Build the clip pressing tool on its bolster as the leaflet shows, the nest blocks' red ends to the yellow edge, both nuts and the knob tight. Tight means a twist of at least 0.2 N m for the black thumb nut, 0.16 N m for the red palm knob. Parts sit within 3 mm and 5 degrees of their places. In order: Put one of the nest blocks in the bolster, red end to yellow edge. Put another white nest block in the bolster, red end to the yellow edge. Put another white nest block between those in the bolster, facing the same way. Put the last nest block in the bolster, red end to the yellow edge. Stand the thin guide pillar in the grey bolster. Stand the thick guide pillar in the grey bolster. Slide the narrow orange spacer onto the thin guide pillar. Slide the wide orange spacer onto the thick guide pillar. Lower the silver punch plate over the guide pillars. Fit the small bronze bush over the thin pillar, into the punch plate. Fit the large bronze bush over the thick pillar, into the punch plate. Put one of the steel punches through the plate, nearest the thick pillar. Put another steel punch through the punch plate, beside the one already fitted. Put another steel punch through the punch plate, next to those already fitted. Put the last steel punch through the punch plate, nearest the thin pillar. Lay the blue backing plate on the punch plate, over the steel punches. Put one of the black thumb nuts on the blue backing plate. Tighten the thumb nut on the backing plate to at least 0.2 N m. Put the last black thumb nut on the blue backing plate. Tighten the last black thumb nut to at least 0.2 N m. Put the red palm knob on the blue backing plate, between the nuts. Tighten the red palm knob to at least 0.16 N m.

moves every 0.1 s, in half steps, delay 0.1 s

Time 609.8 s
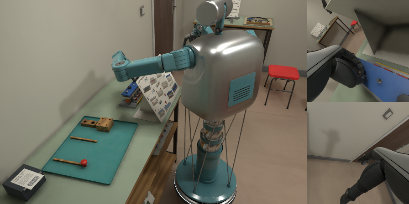C534 R562659669499600500450499586096t515488623i521606624m504606625e623663635 L464690609500600500422500437017t516469624i524437625m506438625e456632527

L500498500500568500500t500480493e517496569
L502500499500558500500t499479493i499510497
L502500499498550501500
L502500499498546501500
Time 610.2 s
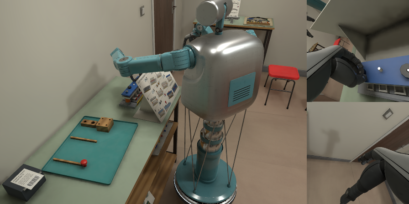C534 R562659669499600500450499586096t515488623i521606624m504606625e623663634 L464690610501600501402501479017t518469624i523437625m506438625e460632541

L499500498498546501500t497480493
L500500497500548500500
L500500497501548502500t496482494i499509497m500508497
L500500497500548503500
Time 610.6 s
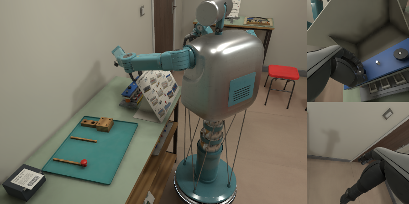C534 R562660669499600500450500586096t515488623i521606624m504606625e623663634 L464690610501600501401501513016t519469624i524436625m505439625e464632552

L500500497498548501500t494482494
L499500498498548501500
L499500498498538501500t493482494m501507497
Lt492482494
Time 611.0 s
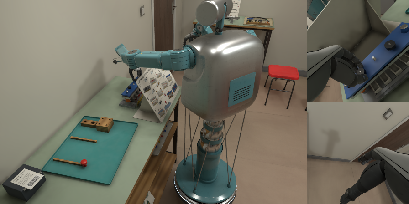C534 R562660669499600500450500586096t515488623i521606624m504606625e623663634 L464690610501600500412500547016t520469624i524436625m505439625e471630563

Lm501506497
Lt491482493
hold
Lt495491498i499504499m500503499
L499500496500498500500t500500501i500501500m500501500
Lt500501500i500499500m500499500
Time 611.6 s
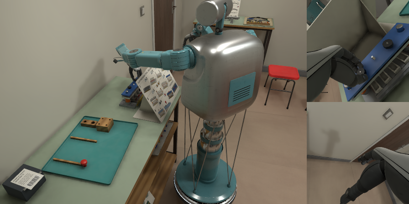C534 R562660669499600500450500586096t515488623i521606624m504606625e623663634 L464689610500600500413500549017t520470624i524436625m505439625e471630563

L498502497501496502500t499501500i500498500m500498500
Lt499501499i500497500m500497500
L499502498500494500500t499502500i500497500m500497500
Lt498505500i500496500m501494500
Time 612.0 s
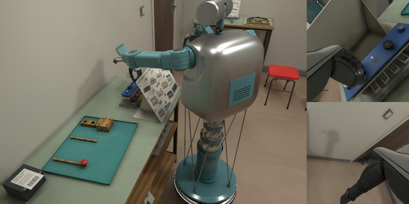C534 R562659669499600500450499586096t515488623i521606624m504606625e623663634 L464690609500600500411500546023t520472624i524433625m505435625e470630561

Lt497504500m501494500
Lt496503500m501496500
hold
hold
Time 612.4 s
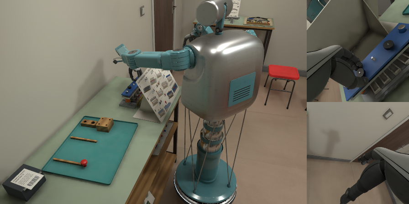C534 R562659669499600500450500586096t515488623i521606624m504606625e623663634 L464690609500600500411500545031t517476625i524430625m506430625e470630561

Lt499500500
L500500500500498500500
L500500500500492500500
L500500500500480500500
L500500500500450500500e470500455
L500500500500420500500
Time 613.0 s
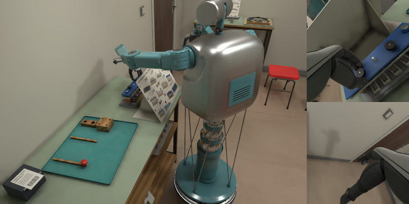C534 R562659669499600500450499586096t515488623i521606624m504606625e623663634 L464690609500600500408500539031t515476625i524430625m506430625e469631560

L499500498500406500500
L502498499500410497500
L502498499500442497500
hold
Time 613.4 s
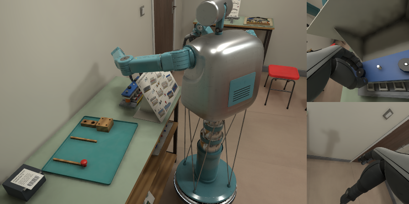C534 R562659669499600500449499586096t515488623i521606624m504606625e623663634 L464690609499600500402499478031t515476625i524430625m506430625e460632542

hold
hold
Lt500496500i500502500m500503500
Lt500494500i500504500m500505500
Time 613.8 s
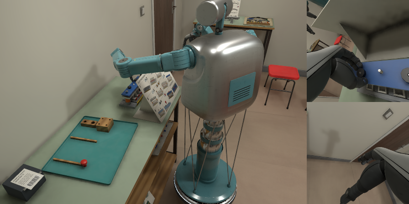C534 R562660669499600500450500586096t515488623i521606624m504606625e623663634 L464690609500600500405500469031t515476625i524430625m506430625e459633539

Li500504500
Lt500495500i500504500m500505500
Lt499500500i500504500m500505500
Li500504500m500501500
